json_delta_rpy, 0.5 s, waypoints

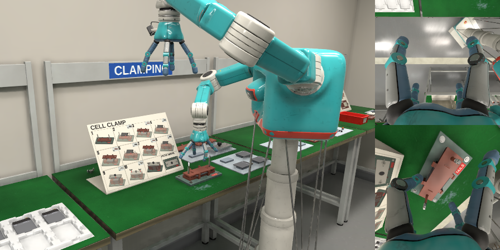R 346 -147 107, -2 -3 -100, -53 85 -1, 75, tips 0 -44 124, 94 0 111, 0 44 123, -96 0 108. L 427 335 538, 0 0 -100, 0 -100 0, 126, tips 0 73 123, 73 0 123, 0 -73 123, -73 0 123. Base. Camera 313 1237 614, 6 -97 -25, -100 -7 2

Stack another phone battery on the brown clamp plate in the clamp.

{"right": {"position": {"x": -166.0, "y": -100.9, "z": 1.5}, "rotation": {"roll": 0.6, "pitch": -0.4, "yaw": -0.5}, "thumb": {"thumb_x": 0.0, "thumb_y": -0.2, "thumb_z": 0.0}, "index": {"index_x": 3.1, "index_y": 0.0, "index_z": -2.9}, "middle": {"middle_x": 0.0, "middle_y": 1.0, "middle_z": 0.0}, "ring": {"ring_x": 0.1, "ring_y": 0.0, "ring_z": 0.8}}, "left": {"position": {"x": -0.2, "y": -0.1, "z": 0.1}, "rotation": {"roll": 0.0, "pitch": -0.1, "yaw": 0.0}}, "base": {"forward": -0.1, "left": 0.0, "turn_left": 0.0}}
